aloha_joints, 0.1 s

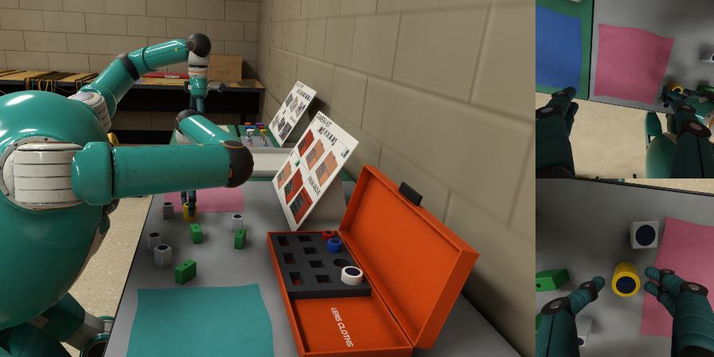R joints 118 15 -71 97 87 -94 15, 353 142 44, -1 0 -100, -2 100 0, 55, tips 0 -37 146, 12 35 147, -12 35 147. L joints 127 103 -69 118 -63 105 -41, 401 328 231, -1 0 -100, 0 -100 0, 126, tips 0 75 145, 12 -74 147, -12 -74 147. Torso joints 339. Base. Camera 250 -939 518, 27 90 -34, 96 -27 5
[2.220, 1.789, -1.196, 2.066, -1.104, 1.826, -0.713, 1.00, 0.000, 0.075, 0.145, 0.012, -0.074, 0.147, -0.012, -0.074, 0.147, 2.055, 0.267, -1.248, 1.689, 1.514, -1.647, 0.267, 0.43, 0.000, -0.037, 0.146, 0.012, 0.035, 0.147, -0.012, 0.035, 0.147, 0.339, 0.000, 0.000, 0.000]

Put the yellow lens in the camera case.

[2.219, 1.789, -1.197, 2.066, -1.104, 1.826, -0.713, 1.00, 0.000, 0.075, 0.145, 0.012, -0.074, 0.147, -0.012, -0.074, 0.147, 2.055, 0.267, -1.248, 1.688, 1.514, -1.647, 0.267, 0.36, 0.000, -0.032, 0.146, 0.012, 0.031, 0.147, -0.012, 0.031, 0.147, 0.339, 0.000, 0.000, 0.000]
